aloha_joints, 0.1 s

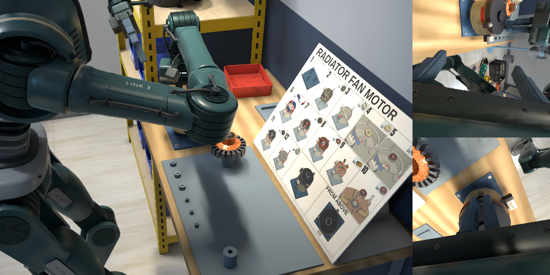R joints 76 22 -80 111 -101 98 16, 369 -25 124, 1 2 -100, -95 31 0, 9. L joints 112 103 -123 136 -57 50 -172, 302 217 178, 19 -79 -59, -24 -62 75, 110. Torso joints 432. Base. Camera 139 -965 711, 24 78 -57, 96 -29 1
[1.960, 1.793, -2.147, 2.369, -0.988, 0.869, -3.006, 1.00, 1.331, 0.377, -1.404, 1.945, -1.758, 1.706, 0.283, 0.09, 0.432, 0.000, 0.000, 0.000]

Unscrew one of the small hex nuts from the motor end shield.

[1.960, 1.794, -2.147, 2.369, -0.988, 0.869, -3.007, 1.00, 1.349, 0.380, -1.423, 1.941, -1.740, 1.688, -0.066, 0.06, 0.432, 0.000, 0.000, 0.000]
